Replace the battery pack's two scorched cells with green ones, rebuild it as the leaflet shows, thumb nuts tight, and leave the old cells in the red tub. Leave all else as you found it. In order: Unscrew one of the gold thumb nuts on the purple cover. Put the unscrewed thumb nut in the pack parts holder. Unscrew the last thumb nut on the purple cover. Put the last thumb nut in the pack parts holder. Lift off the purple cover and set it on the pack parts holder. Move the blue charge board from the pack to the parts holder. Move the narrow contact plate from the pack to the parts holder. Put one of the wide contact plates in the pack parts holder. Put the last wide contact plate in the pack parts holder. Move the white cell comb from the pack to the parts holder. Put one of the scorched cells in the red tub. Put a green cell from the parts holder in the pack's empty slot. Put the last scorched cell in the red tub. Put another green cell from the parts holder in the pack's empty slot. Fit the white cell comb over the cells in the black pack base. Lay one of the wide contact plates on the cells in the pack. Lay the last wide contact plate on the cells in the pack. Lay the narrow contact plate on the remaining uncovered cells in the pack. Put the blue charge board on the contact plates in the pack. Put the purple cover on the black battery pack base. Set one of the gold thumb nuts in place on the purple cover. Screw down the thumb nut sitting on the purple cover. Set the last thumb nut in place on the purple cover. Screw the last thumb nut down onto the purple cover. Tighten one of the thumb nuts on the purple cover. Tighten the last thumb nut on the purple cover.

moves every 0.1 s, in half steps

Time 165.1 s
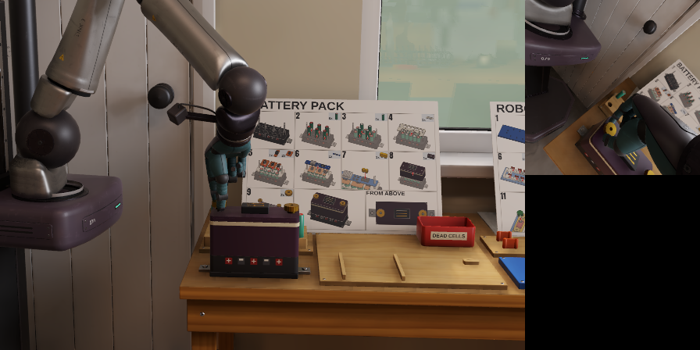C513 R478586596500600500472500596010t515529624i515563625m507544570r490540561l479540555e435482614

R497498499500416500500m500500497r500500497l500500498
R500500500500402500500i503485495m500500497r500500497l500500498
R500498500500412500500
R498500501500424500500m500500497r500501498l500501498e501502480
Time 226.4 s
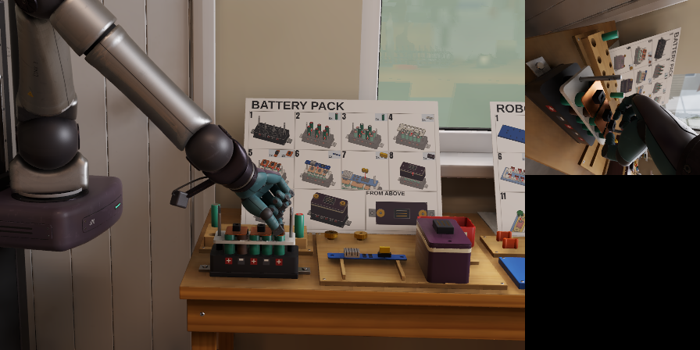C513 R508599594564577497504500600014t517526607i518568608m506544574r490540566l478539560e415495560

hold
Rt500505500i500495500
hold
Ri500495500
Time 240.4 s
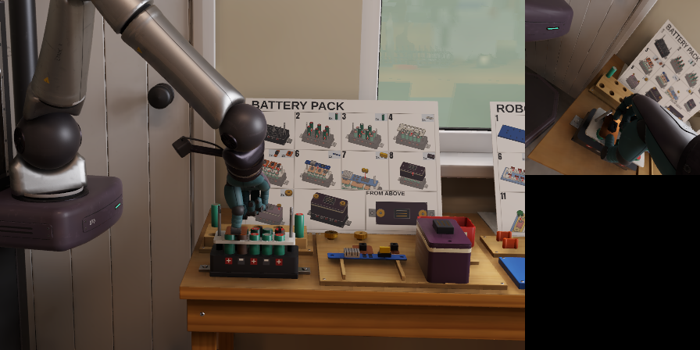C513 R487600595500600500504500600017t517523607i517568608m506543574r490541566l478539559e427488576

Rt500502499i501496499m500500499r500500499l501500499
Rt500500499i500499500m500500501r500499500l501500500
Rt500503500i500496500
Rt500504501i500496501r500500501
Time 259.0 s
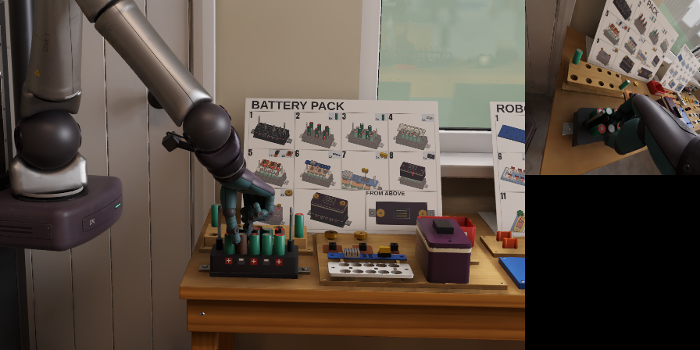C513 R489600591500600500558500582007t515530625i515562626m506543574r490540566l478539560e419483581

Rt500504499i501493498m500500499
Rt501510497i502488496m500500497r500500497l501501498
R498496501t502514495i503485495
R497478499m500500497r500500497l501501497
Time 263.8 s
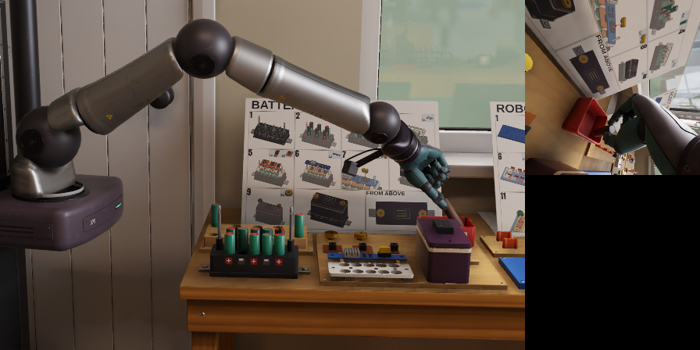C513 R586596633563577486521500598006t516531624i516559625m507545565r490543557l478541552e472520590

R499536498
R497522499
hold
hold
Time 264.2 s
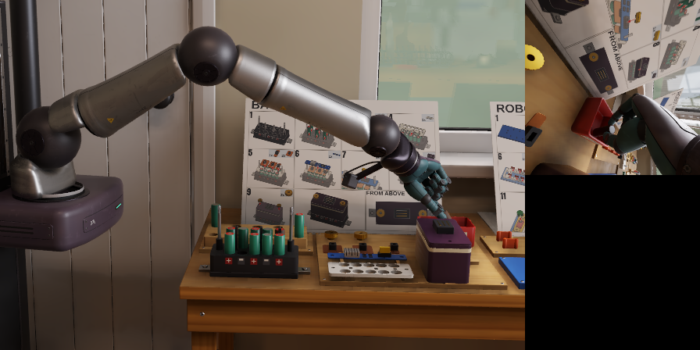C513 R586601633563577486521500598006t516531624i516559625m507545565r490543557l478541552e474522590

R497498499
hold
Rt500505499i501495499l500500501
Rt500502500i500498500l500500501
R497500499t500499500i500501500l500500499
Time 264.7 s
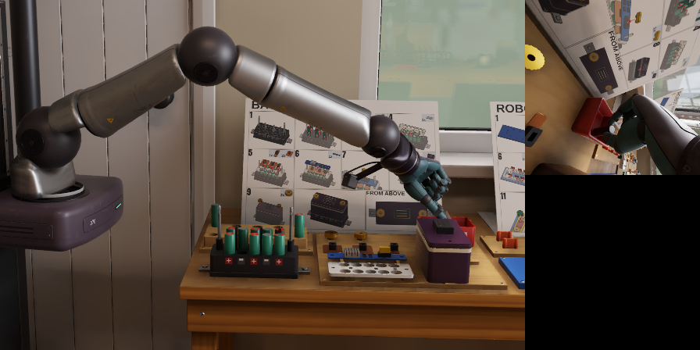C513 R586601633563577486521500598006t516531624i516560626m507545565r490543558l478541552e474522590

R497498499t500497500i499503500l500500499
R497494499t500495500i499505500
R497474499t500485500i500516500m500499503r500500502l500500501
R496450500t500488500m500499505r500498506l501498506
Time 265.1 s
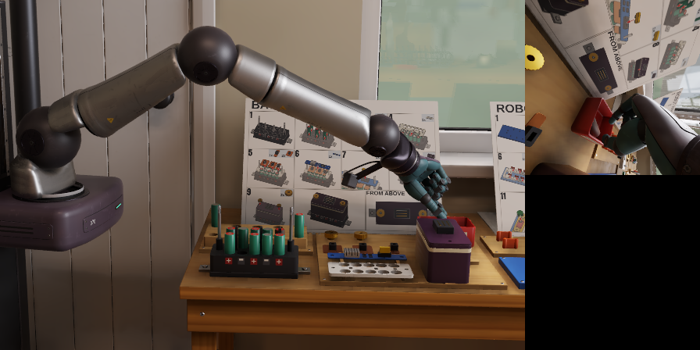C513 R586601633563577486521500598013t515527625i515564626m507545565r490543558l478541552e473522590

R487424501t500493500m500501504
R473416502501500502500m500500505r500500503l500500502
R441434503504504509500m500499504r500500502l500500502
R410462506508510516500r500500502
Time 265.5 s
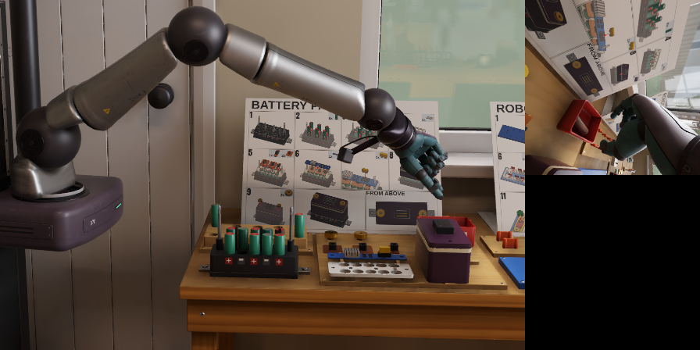C513 R584589633563577486521500598029t515517625i516577626m507544572r490541563l478540556e468513591

R387488506510512522500
R375500509510514522500m500500501r500499501l501500502
R371504508508514522500r500499501
R369506511508514522500
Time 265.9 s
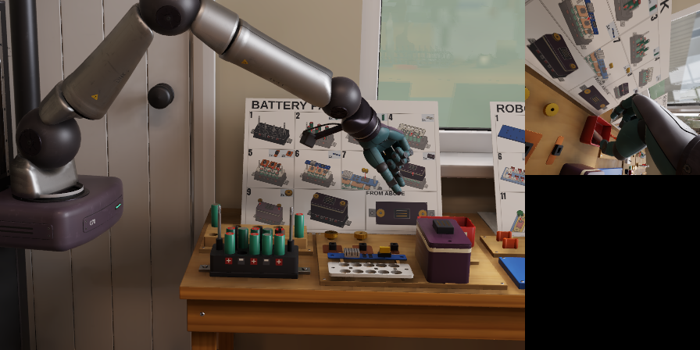C513 R562587635551585487529497596028t515517625i516577626m507543574r490540566l479539560e457500590

R371506508508512522500
R371506508510512522500e432446507
R371506508511512524500e431450509
R371506508511514524500
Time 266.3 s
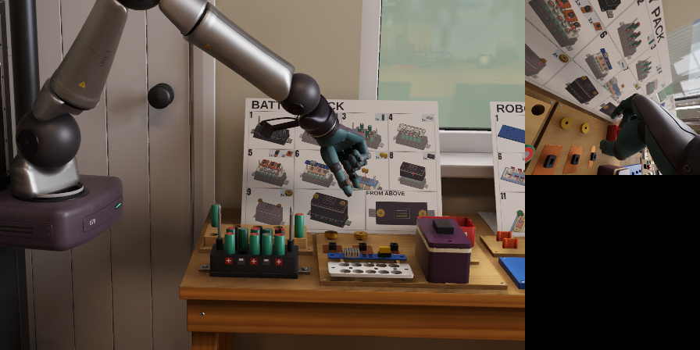C513 R539589637539592488537496593028t515517625i516577626m507543574r490540566l479539560e444491590

R371506508509514524500
R371506510508512522500
R371506508508512522500
R371508508508512522500
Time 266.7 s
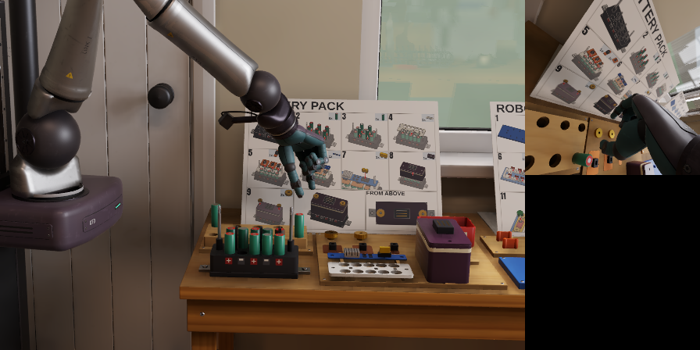C513 R517590639525596491545496589028t515517625i516577626m507543574r490540566l479539560e431484592

R371508508510512522500
R371508508510512522500
R371508508510512522500
R375508509508512522500e419474552
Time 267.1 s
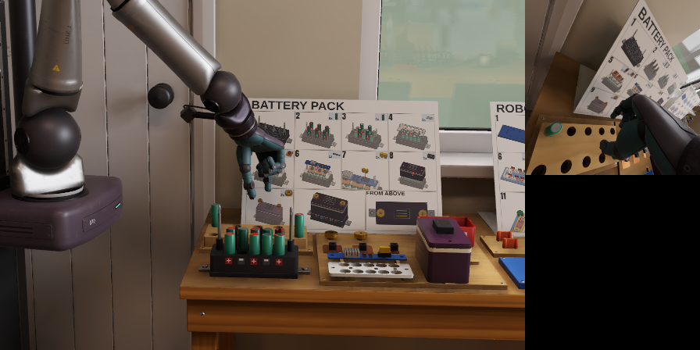C513 R494592640512599496552497585028t515517625i516577626m507543574r490540566l479539560e418479595

R390506508508512521500
R410504506506510517500
R437504503504506511500
R458502501503504507500
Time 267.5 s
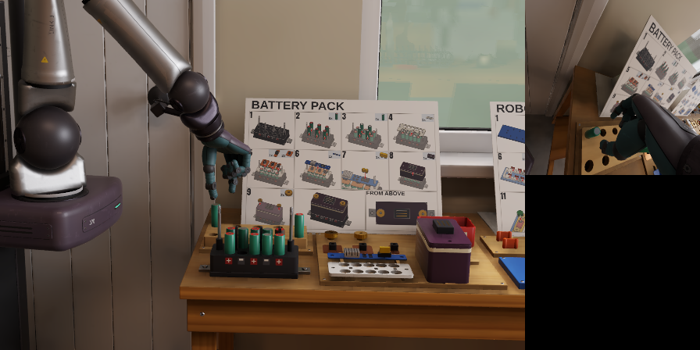C513 R477593642502600499557500582028t515517625i516577626m507543574r490540566l479539560e406475605

R477502500
R489500500
R497500499501500502500
hold
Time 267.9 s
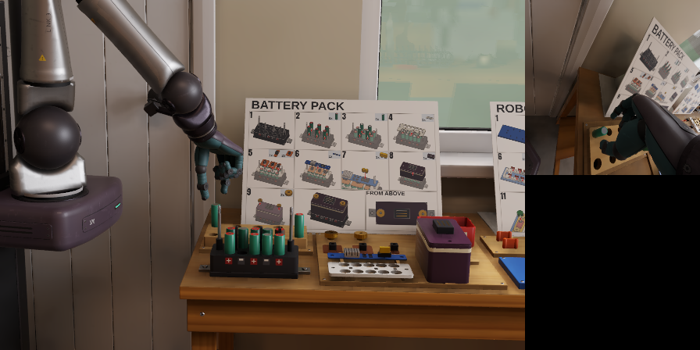C513 R474593642500600500558500582028t515517625i516577626m507543574r490540566l479539560e404475608

hold
hold
R497516499t499506500i499494500
R497534499
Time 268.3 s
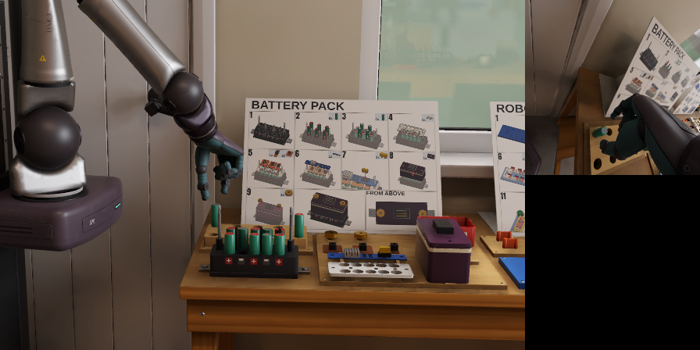C513 R474593642500600500558500582026t515518625i515576626m507543574r490540566l479539560e405475606

R499542498t500505500i500493500
R499538498t500505500i500493500
Rt500505500i500493500
R498510501t500505500i500493500
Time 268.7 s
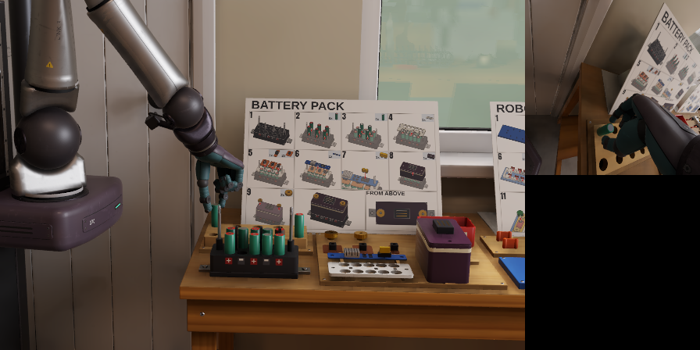C513 R474600642500600500558500582016t515524625i515568626m507543574r490540566l479539560e414477597

R498502501t500505500i501492500
Rt500505500i501492500
Rt500505500i501492500
Rt500503499i500496499
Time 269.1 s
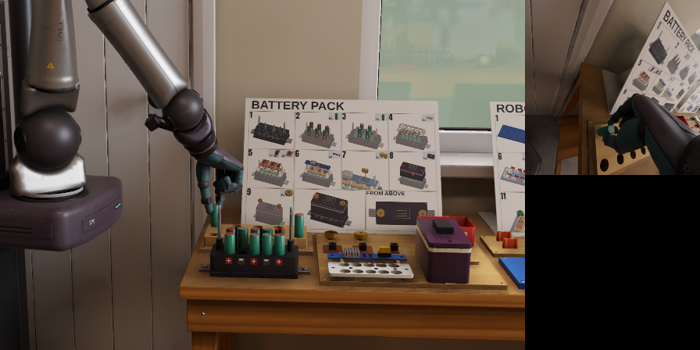C513 R474600642500600500558500582007t515529625i516560627m507543574r490540566l479539560e414478596

Rt501508498i502491497m500500499r500500499l500500499
Rt501513496i502487495m500500497r500500497l500500497
Rt501514496i502486495
Rm500500497r500500497l501500497
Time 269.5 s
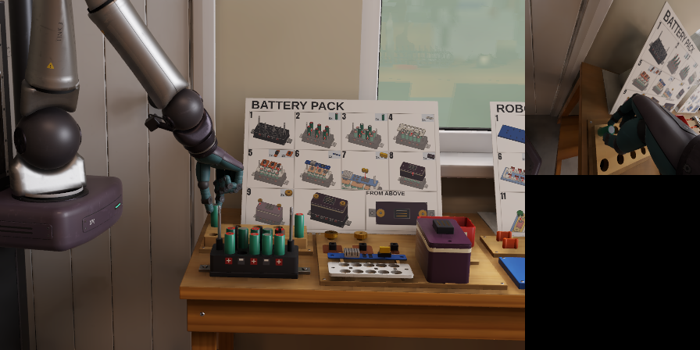C513 R474601642500600500558500582005t515530625i516558626m507543572r490540563l479539557e414478596

Rm500500497r500500497
R499496498m500500497l501501498
R499478498m500500497r500500497l500500498
R499456498
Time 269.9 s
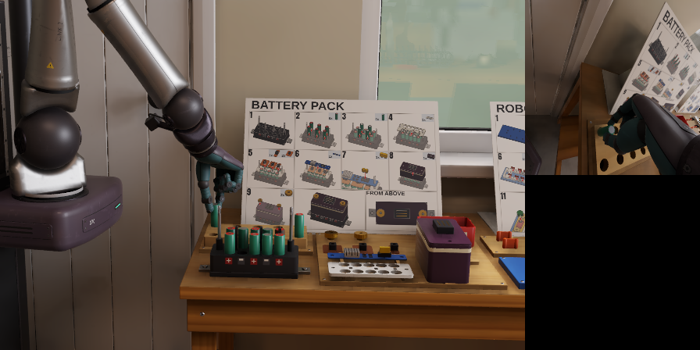C513 R474600642500600500558500582005t515530625i516558626m507544568r490540560l479540555e413477597

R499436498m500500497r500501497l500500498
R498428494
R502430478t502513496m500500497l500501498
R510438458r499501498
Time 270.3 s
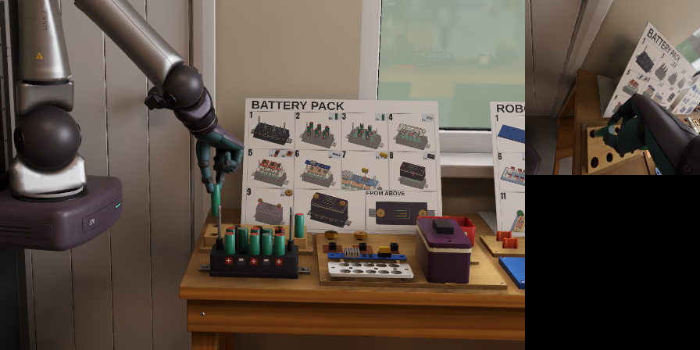C513 R475588641500600500558500582005t515530624i516558626m507544565r490541558l479540553e399475614

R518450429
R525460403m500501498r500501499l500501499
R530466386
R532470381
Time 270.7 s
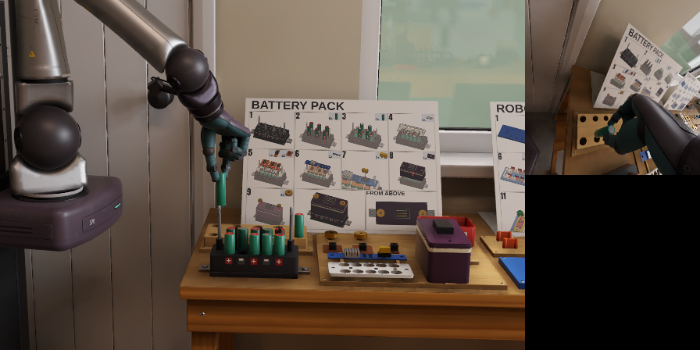C513 R479581627500600500558500582006t515530624i516558626m507545563r490542556l478541551e398475616

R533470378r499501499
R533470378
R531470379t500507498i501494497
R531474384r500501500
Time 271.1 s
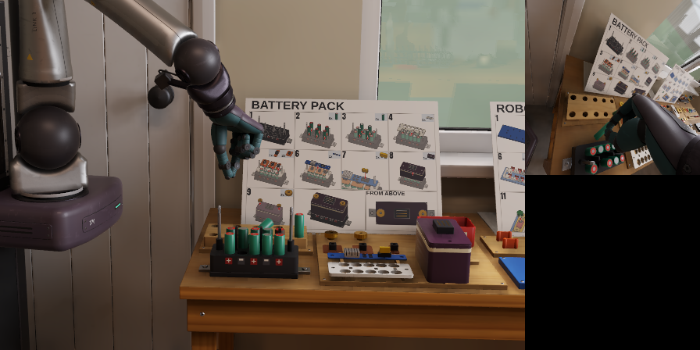C513 R485575606500600500558500582000t516538622i517549623m507545562r489542556l478541551e403475606

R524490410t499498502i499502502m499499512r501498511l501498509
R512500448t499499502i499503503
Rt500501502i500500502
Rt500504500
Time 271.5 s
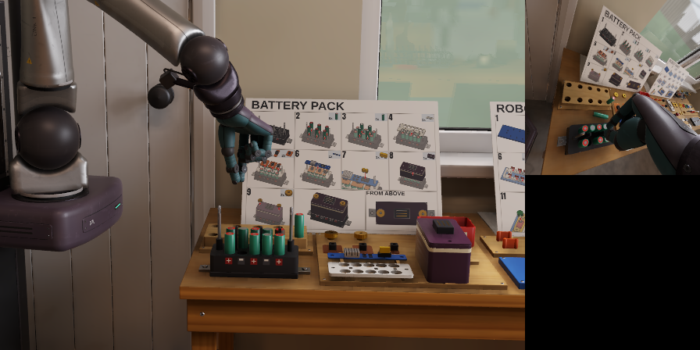C513 R488574594500600500558500582000t515537625i516552626m506544574r490540566l479539560e406476599

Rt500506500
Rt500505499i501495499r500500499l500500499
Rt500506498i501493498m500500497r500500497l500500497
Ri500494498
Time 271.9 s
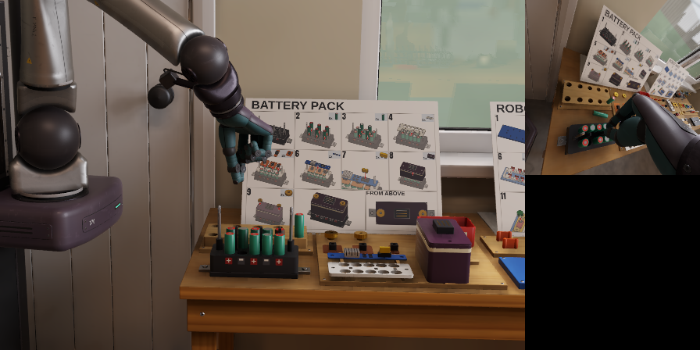C513 R488574595500600500558500582000t515540625i517551625m506544574r491540565l479539559e406476599

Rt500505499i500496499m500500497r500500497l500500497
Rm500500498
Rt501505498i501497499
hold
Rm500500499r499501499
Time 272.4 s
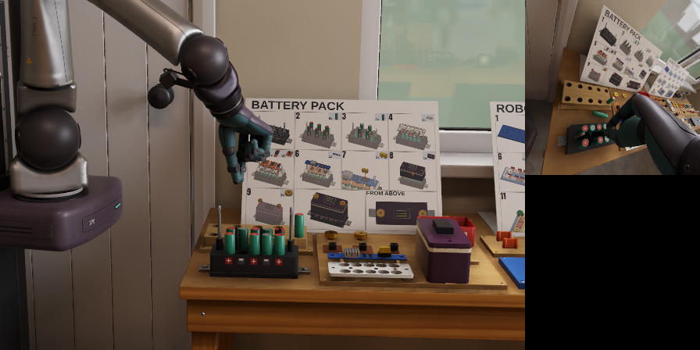C513 R488574595500600500558500582000t515540624i517551626m506544570r491540562l479539556e406476599

R503502503500508500500t500501500i500499500
R511510511495522498500t499485502i498516503m500500502r500500502l500500502
R516516520492536497500t500468501i498534502m500500504r500500502l500500503
R520518525490542495500t500465499i498537499m500500504r500500502l500500503
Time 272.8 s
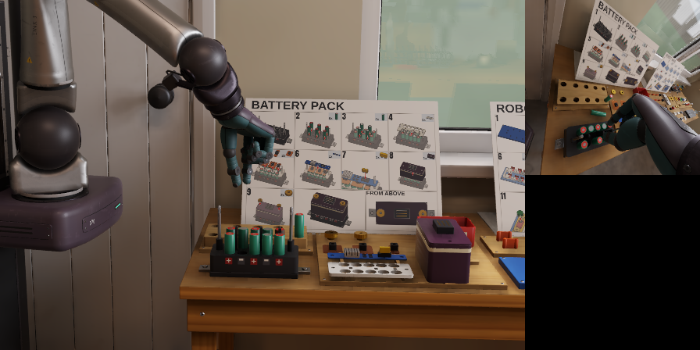C513 R489576596500600498566502575015t514525626i515567628m506544572r490541563l478539557e405476601

R521518526490544497500r500500502
R523518526490546497500
R523518526490546495500i500503499l501500501
R523520526490546495500t500499500i500500499r500499501
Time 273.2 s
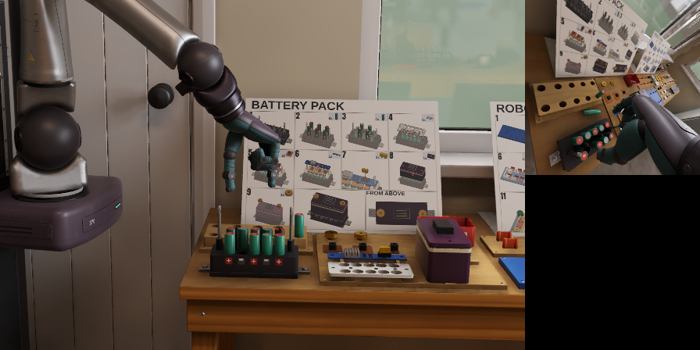C513 R494579600500600492584504554050t515502624i515592626m506544574r490541565l478539559e404475607

R520520525490546495500t500501500i500499500
R522520524490546495500t500501500
R522518524490542495500
R519514523492536497500
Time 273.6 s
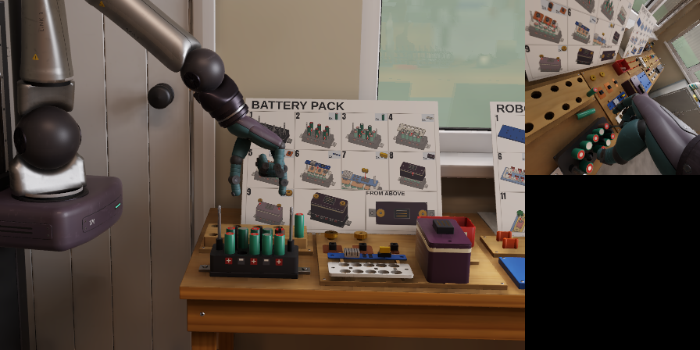C513 R497583604499599485595505530049t515503624i515591626m506544574r490540566l479539560e404475609

R519512521494532496500
R516512520494532496500
R515512518494532496500
R515512518494532496500e528502524
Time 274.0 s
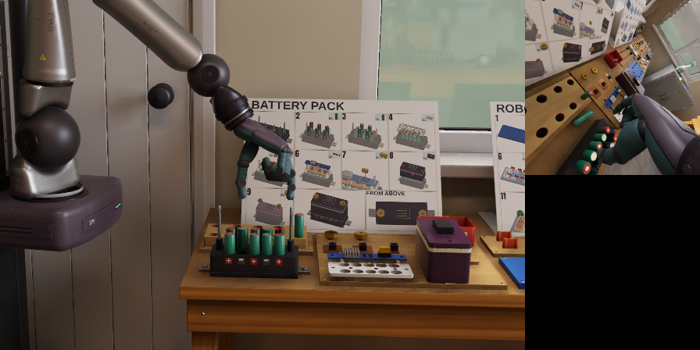C513 R500586608498598482599504511049t515503624i515591626m506544574r490540566l479539560e408475610

R517514517492534497500e534504528
R520516520490538497500
R520516518490544495500
R519516516490546495500
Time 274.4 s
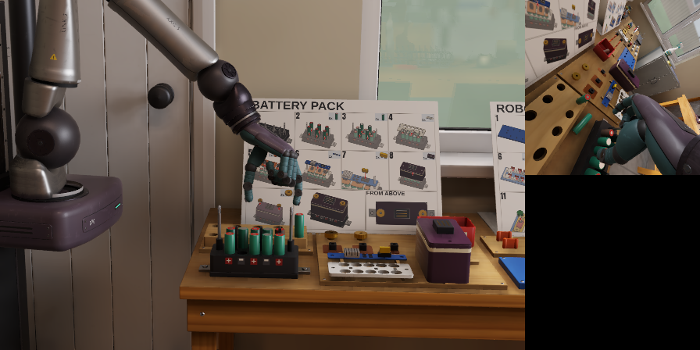C513 R503588611494597478599503489049t515503624i515591626m506544574r490540566l479539560e414476614

R516532515492538495500
R516556515494524496500
R511574513497512497500
R507572508
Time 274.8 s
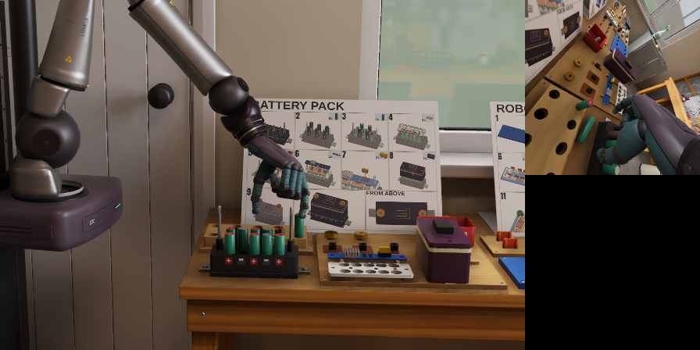C513 R506595613493597475596500472049t515503624i515591626m506544574r490540566l479539560e426479619

R501552502
hold
R497508499
hold
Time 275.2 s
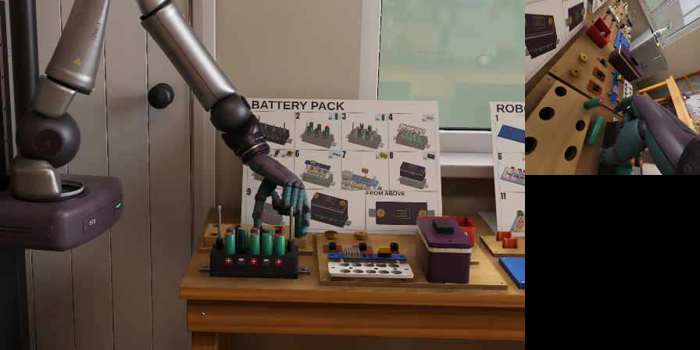C513 R507603614493597475596500471049t515503624i515591626m506544574r490540566l479539560e432481622

hold
hold
hold
R497514499
R499530498
